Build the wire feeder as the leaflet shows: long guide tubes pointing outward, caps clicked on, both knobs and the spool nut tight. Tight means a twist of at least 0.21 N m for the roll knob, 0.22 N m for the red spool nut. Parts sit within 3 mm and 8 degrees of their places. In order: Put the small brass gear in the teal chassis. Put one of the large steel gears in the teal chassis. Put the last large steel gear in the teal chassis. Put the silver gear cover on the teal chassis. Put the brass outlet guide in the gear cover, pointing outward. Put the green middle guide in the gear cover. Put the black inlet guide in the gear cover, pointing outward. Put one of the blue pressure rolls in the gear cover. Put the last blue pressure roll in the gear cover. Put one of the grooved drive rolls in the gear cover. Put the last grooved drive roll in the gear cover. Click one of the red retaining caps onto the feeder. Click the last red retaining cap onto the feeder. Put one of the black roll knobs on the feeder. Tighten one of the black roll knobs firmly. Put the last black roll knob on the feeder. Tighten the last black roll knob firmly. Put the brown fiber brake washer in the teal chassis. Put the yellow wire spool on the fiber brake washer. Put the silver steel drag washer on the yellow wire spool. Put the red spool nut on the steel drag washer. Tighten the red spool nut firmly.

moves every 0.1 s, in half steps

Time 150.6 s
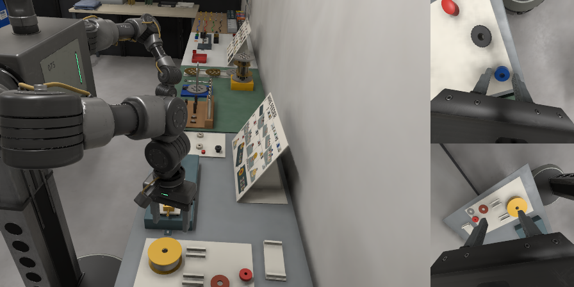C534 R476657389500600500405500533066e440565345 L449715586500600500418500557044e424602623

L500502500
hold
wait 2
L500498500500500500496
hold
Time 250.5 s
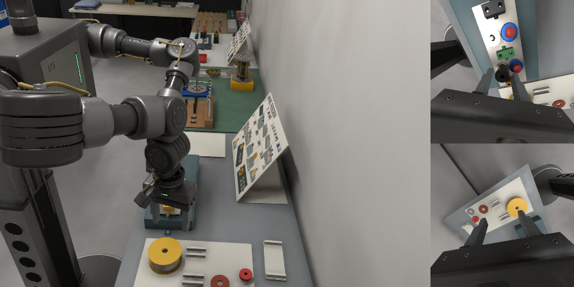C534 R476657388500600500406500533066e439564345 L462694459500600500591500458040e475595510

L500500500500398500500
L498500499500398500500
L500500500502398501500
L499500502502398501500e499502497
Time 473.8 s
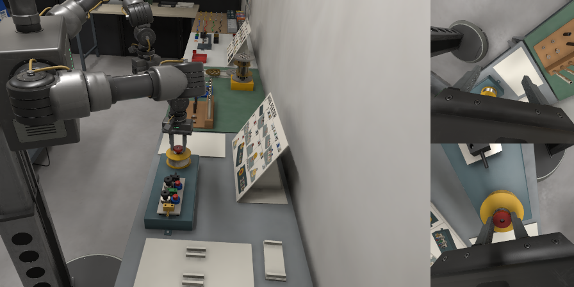C534 R468691520500600500401500517036e480596467 L432650576500600500579500562090e397553619

R500500500501572498500
R500500500501570498500e501512496
R500500500501570498500e499496502
R500500500501568498500
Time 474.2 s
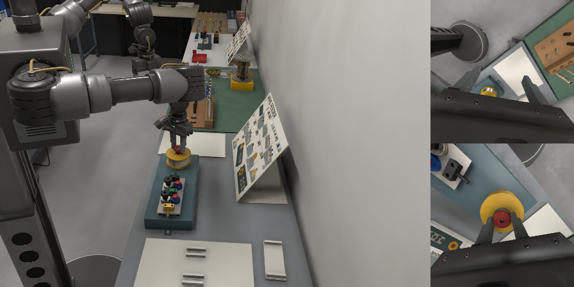C534 R468691520500600500423500564036e481598466 L432650576500600500579500562090e397553619

R500500500501556498500
R498500499500540500500
R498500499500524500500
hold
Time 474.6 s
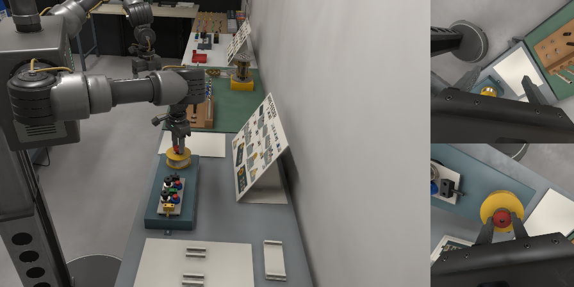C534 R468691520500600500441500581036e481599466 L432651576500600500579500562090e397553619

hold
R498500499500520500500e498484506
R498500499500536500500
R498500499500528500500
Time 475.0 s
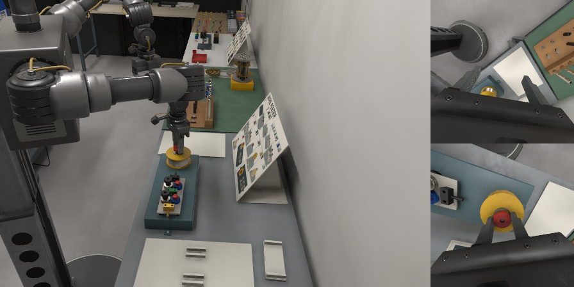C534 R467691520500600500454500589036e481597466 L431650576500600500579500562090e398553619

hold
hold
hold
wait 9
R498500499500502500520
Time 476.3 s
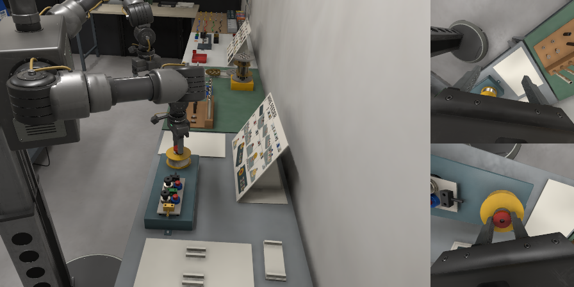C534 R467691520500600500456500590036e481598466 L432650576500600500579500562090e398553619

hold
hold
hold
hold
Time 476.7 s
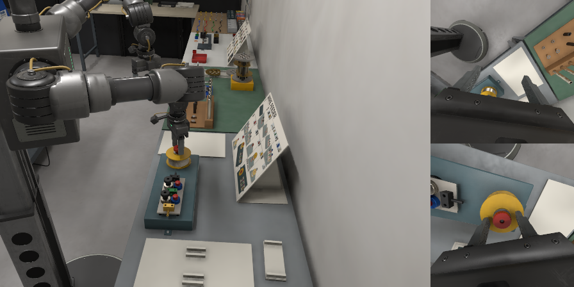C534 R467691520500600500456500590056e481598466 L431650576500600500579500562090e398553619

hold
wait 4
R501488498500500500505
R501476498e503474499
R500464500e501456503
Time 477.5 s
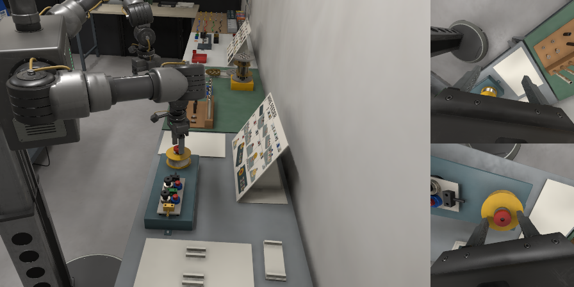C534 R467689520500600500456500590061e481596466 L432650576500600500579500562090e398553619

R500452500500500500505e499444502 Le498500499
R501434498e501432496
R503422490500500500507e501418490
R511422466
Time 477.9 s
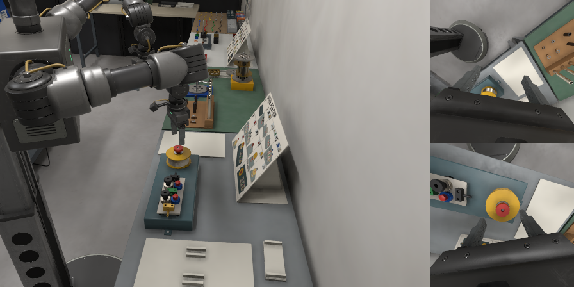C534 R468676519501600500456500590073e481581465 L431651576500600500579500562090e397553619

R519434439499500502504
R526460416
R530482403500500500504e530476411
R530496398
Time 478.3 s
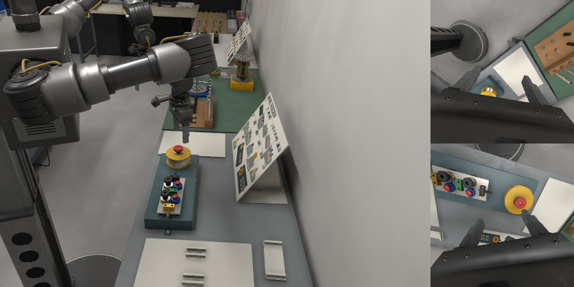C534 R472666506500600501456500590081e487572449 L431650576500600500579500562090e397553619

R531496401497500501504
R531498401
R530500403500500500504
R531498401500500500500
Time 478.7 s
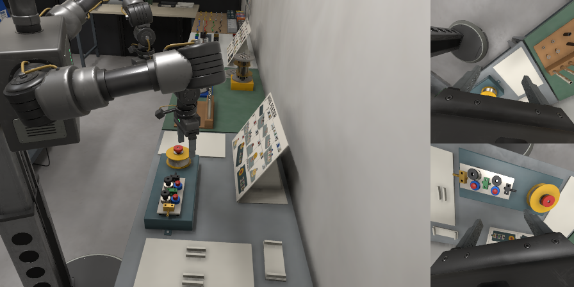C534 R479666482500600500456500590089e491572428 L431650576500600500579500562090e397553619

R531496401500500500504e502492400
R530496398
R529496400498500499504
R529498400
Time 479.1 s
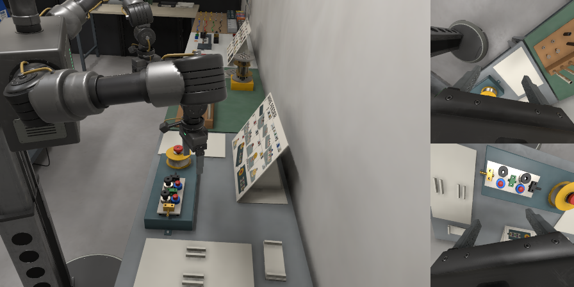C534 R485665460501600500456500590097e491571405 L432650576500600500579500562090e397553619

R530496398500500500504e478498397
R530496396
R530496398500500500503
R527498400
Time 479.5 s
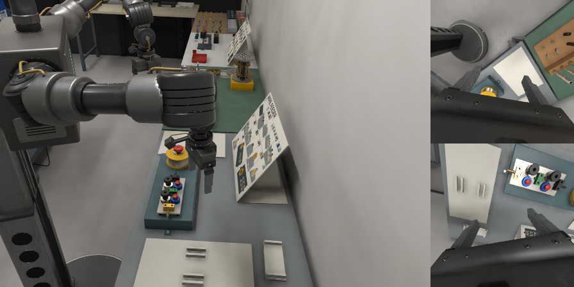C534 R492664438501600501456500590104e485571383 L432650576500600500579500562090e397553619

R527496406498500499503
R524496417e464502434
R520498429
R517498445
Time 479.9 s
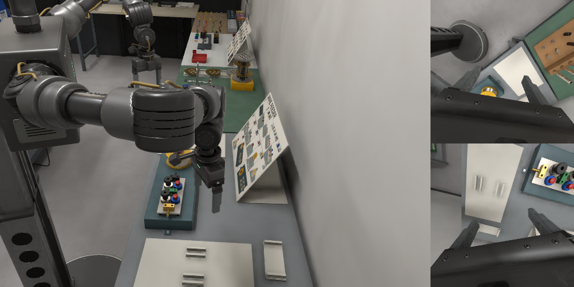C534 R497664420501600500456500590107e477572367 L431650576500600500579500562090e397553619

R514498456500500500503
R511500464
R507500471
R503498484
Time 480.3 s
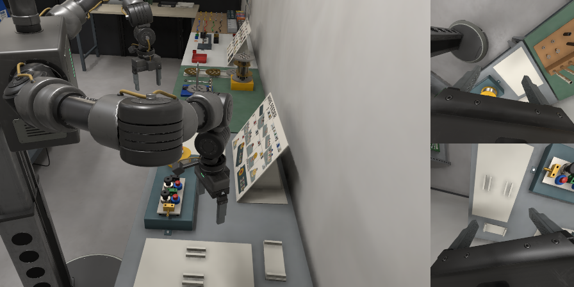C534 R499664411500600500456500590110e473574361 L432650576500600500579500562090e397553619

R501498496
hold
hold
hold
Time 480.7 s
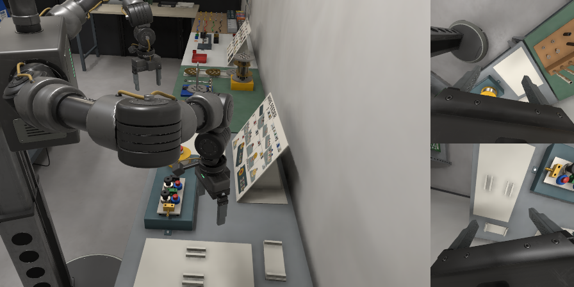C534 R499663411501600500456500590110e472574361 L431650576500600500579500562090e397553619

hold
hold
hold
hold
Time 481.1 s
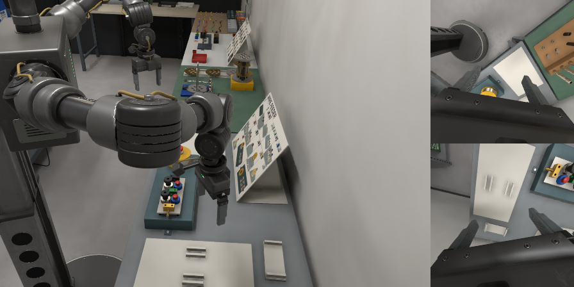C534 R499663411501600500456500590110e472574361 L431650576500600500579500562090e397553619

hold
hold
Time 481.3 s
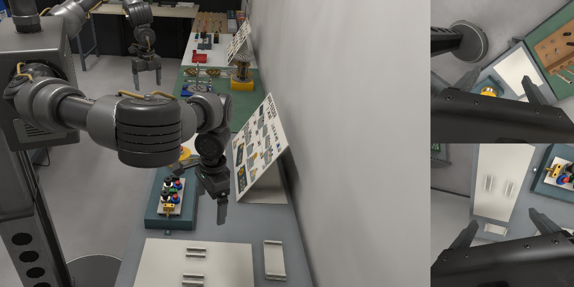C534 R499663411501600500456500590110e472574361 L431650576500600500579500562090e397553619

hold
hold
R500500500
done
